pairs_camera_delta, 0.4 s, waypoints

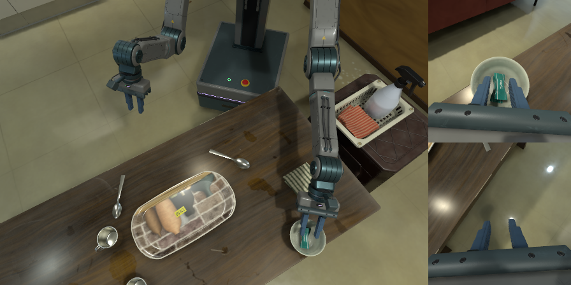R -282 -124 949, -9 70 71, -94 -31 18, 31. L 291 274 804, -12 95 29, -98 -16 11, 32. Camera 1418, -3 -43 -90

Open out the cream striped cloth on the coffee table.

R: position x=-2 y=-33 z=-69 rotation rx=+0.0 ry=+0.1 rz=+0.0 | L: position x=-2 y=-33 z=-69 rotation rx=+0.1 ry=+0.0 rz=+0.0
